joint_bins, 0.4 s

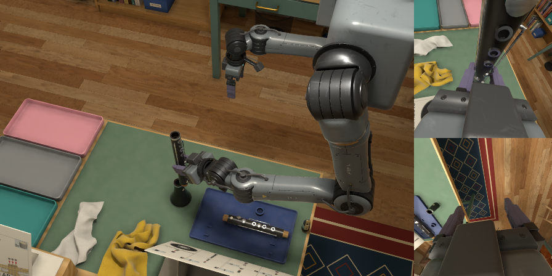R joints -7 0 1 97 -23 -90 23, 385 -219 209, 0 0 -100, 0 -100 0, 94. L joints -22 2 4 103 -25 -27 -1, 441 183 252, 75 -31 -59, -39 -92 0, 37. Torso joints 744. Base. Camera 53 967 1592, 21 -55 -81, -95 -31 -4

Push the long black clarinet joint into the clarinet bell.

128 128 128 128 128 128 128 255 140 126 125 105 133 144 120 0 128 128 128 128
